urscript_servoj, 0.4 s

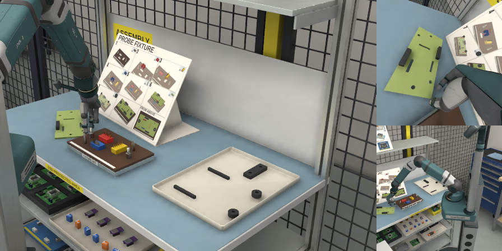R joints 14 55 88 20 0, 626 -124 871, -33 8 -94, 91 -23 -34, 12, tips 15 27 124, 15 66 125, 6 43 74. Torso joints 718. Base. Camera -906 -447 1608, 91 -1 -42, 0 -100 1
servoj([0.2418, 0.9589, 1.5352, 0.3495, 0.0028])
rq_move(222)
set_thumb([0.015, 0.027, 0.124])
set_index([0.015, 0.066, 0.125])
set_middle([0.006, 0.043, 0.074])
set_torso([0.718])
set_base([0.000, 0.000, 0.0000])

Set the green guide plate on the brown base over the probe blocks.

servoj([0.1915, 0.9126, 1.6439, 0.2838, 0.0055])
rq_move(221)
set_thumb([0.015, 0.028, 0.125])
set_index([0.015, 0.067, 0.126])
set_middle([0.006, 0.043, 0.075])
set_base([0.000, 0.000, -0.0003])
